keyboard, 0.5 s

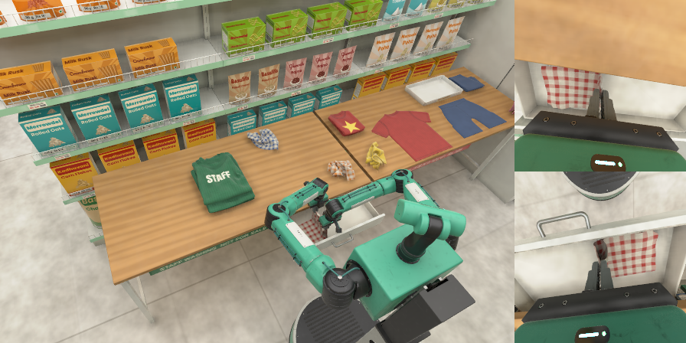R 439 1549 891, 2 100 7, -90 5 -42, 4. L 391 1548 997, 8 100 -4, 90 -5 43, 5. Base. Camera 2359, 3 77 63, 100 -4 0

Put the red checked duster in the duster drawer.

R> a33 f12 s19 i2 l6 x2 L> a34 f12 s19 i2 l6 x2
